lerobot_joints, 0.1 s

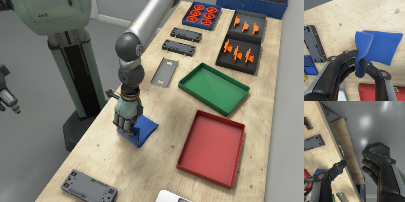R joints 135 48 -124 124 -67 18 -49, 478 -221 204, 13 9 -99, -83 -53 -16, 38, tips 0 -29 145, 23 27 146, 0 27 147, -23 27 147. L joints 100 28 -104 81 -70 11 86, 638 123 105, 11 -18 -98, -50 84 -21, 6, tips 0 20 145, 23 -1 146, 0 -4 148, -23 -2 145. Torso joints 781. Camera 1077 46 775, -60 23 -77, 37 93 0
{"right_j1.pos": 134.7, "right_j2.pos": 48.0, "right_j3.pos": -124.4, "right_j4.pos": 123.9, "right_j5.pos": -66.9, "right_j6.pos": 18.3, "right_j7.pos": -49.2, "right_grip.pos": 30, "right_thumb_x.pos": 0.0, "right_thumb_y.pos": -28.6, "right_thumb_z.pos": 145.0, "right_index_x.pos": 23.0, "right_index_y.pos": 27.2, "right_index_z.pos": 146.4, "right_middle_x.pos": 0.0, "right_middle_y.pos": 27.0, "right_middle_z.pos": 146.8, "right_ring_x.pos": -23.0, "right_ring_y.pos": 26.6, "right_ring_z.pos": 146.5, "left_j1.pos": 99.8, "left_j2.pos": 27.6, "left_j3.pos": -103.9, "left_j4.pos": 80.9, "left_j5.pos": -69.6, "left_j6.pos": 10.6, "left_j7.pos": 86.1, "left_grip.pos": 5, "left_thumb_x.pos": 0.0, "left_thumb_y.pos": 19.9, "left_thumb_z.pos": 144.9, "left_index_x.pos": 23.0, "left_index_y.pos": -1.2, "left_index_z.pos": 146.1, "left_middle_x.pos": 0.0, "left_middle_y.pos": -4.1, "left_middle_z.pos": 148.4, "left_ring_x.pos": -23.0, "left_ring_y.pos": -2.1, "left_ring_z.pos": 145.4, "t1.pos": 780.8}

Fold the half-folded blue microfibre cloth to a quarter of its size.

{"right_j1.pos": 134.7, "right_j2.pos": 48.0, "right_j3.pos": -124.4, "right_j4.pos": 123.9, "right_j5.pos": -66.9, "right_j6.pos": 18.3, "right_j7.pos": -49.2, "right_grip.pos": 30, "right_thumb_x.pos": 0.0, "right_thumb_y.pos": -28.7, "right_thumb_z.pos": 145.0, "right_index_x.pos": 23.0, "right_index_y.pos": 27.3, "right_index_z.pos": 146.4, "right_middle_x.pos": 0.0, "right_middle_y.pos": 27.4, "right_middle_z.pos": 146.8, "right_ring_x.pos": -23.0, "right_ring_y.pos": 26.7, "right_ring_z.pos": 146.5, "left_j1.pos": 99.8, "left_j2.pos": 27.5, "left_j3.pos": -104.0, "left_j4.pos": 80.7, "left_j5.pos": -69.7, "left_j6.pos": 10.7, "left_j7.pos": 86.0, "left_grip.pos": 0, "left_thumb_x.pos": 0.0, "left_thumb_y.pos": 15.2, "left_thumb_z.pos": 143.1, "left_index_x.pos": 23.0, "left_index_y.pos": -0.9, "left_index_z.pos": 145.5, "left_middle_x.pos": 0.0, "left_middle_y.pos": 1.4, "left_middle_z.pos": 145.4, "left_ring_x.pos": -23.0, "left_ring_y.pos": -2.5, "left_ring_z.pos": 145.7, "t1.pos": 780.8}
